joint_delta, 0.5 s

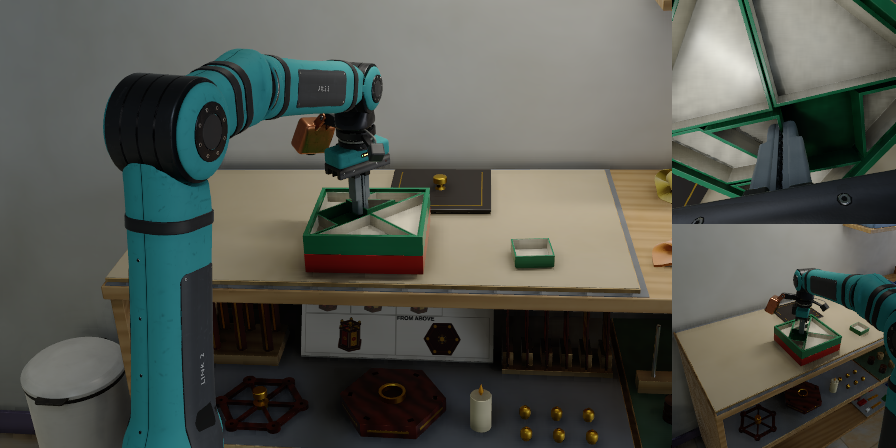R joints -2 6 101 0 73 -59, 711 22 884, 0 0 -100, -88 48 0, 2. Camera -607 -612 1556, 80 42 -43, 43 -90 -6

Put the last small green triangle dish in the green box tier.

R504505500500495496498
